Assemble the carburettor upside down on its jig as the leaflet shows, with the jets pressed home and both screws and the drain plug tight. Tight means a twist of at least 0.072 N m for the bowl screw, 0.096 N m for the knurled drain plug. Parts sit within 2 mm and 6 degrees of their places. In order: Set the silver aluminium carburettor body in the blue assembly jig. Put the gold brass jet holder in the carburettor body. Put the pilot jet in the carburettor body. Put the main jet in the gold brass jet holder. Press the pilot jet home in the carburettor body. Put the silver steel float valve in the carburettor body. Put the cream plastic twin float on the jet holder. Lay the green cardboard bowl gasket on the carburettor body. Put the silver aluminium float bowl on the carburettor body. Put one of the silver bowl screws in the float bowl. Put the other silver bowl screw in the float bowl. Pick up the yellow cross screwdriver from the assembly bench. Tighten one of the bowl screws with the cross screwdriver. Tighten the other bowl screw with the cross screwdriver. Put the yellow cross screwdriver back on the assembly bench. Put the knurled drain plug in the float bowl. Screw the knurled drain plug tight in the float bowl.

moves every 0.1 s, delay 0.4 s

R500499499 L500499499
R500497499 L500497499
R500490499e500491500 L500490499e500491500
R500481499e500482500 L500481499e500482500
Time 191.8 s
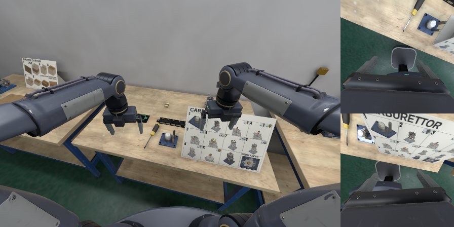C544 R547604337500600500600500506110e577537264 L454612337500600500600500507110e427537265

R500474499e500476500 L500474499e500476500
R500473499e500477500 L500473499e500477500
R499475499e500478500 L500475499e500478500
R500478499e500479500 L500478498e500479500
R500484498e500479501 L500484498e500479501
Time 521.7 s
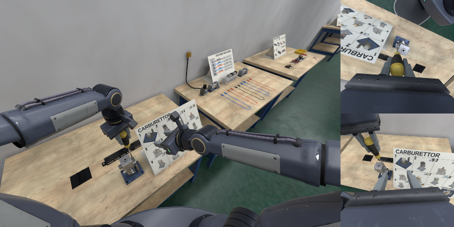C544 R490613331440564547562500579054e576536258 L451618332500600500448500414030e420538263

L500499499500446500500
L500499499500446500500
L500499499500444500500
L501499498500445500500
L500499498500444500500
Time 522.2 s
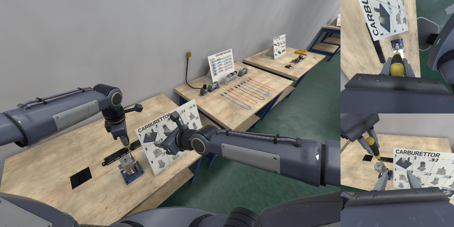C544 R490613331440564547562500579054e576536258 L451619332501600500543500410030e422538263

L500499498500445500500
L500499499500444500500
L500500499500445500500
L500500499500444500500
L500499499500446500500
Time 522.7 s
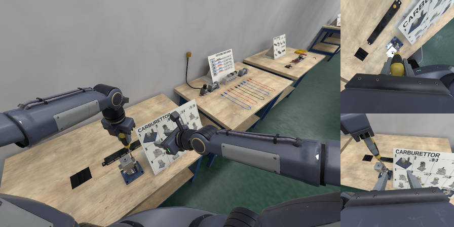C544 R490613331440564547562500579054e576536258 L451619332500600500599500484030e423537262

L501499499500446500500
L501499498500445500500
L500499498500448500500
L500499499500466500500
L500499499
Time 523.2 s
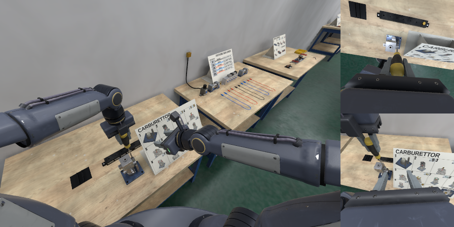C544 R490613331440564547562500579054e576536258 L451619332500600500568500574030e425537262

hold
hold
hold
L500500499
L500501499
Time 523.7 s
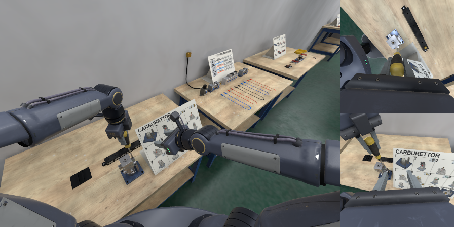C544 R490613331440564547562500579054e576536258 L451619332500600500505500600030e426536262

L500502499
L500503499
L500504498
L501504498500503500500
L501503498500521500500
L500503498500542500500
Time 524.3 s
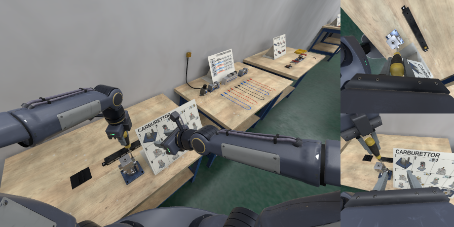C544 R490613331440564547562500579054e576536258 L451619332500600500505500600030e426536262

L499503498500553500500
L500503498499556501500
L500503499499557501500
L500503499499557501500
L499503498499555500500
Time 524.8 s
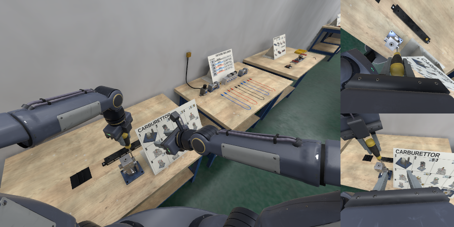C544 R490613331440564547562500579054e576536258 L451620332500600501542499591030e425537262

L499503498500556500500
L499503498500555500500
L500503498500556501500
L500503498500556501500
L500503498499553501500
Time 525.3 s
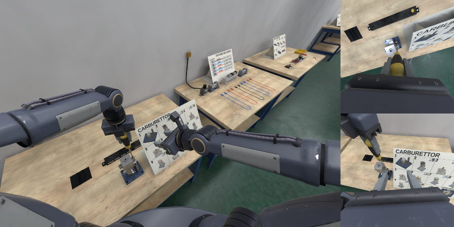C544 R490613331440564547562500579054e576536258 L451620333501600500599499515030e424537263

L500503498499534501500
L500503498499515500500
hold
hold
hold
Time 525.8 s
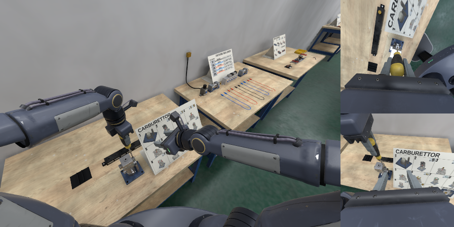C544 R490613331440564547562500579054e576536258 L451620333500600500571500430030e422538263

L500503498500522500500
L500503499500544500500
L500503499500554500500
L500503498500556501500
L500503498500555501500
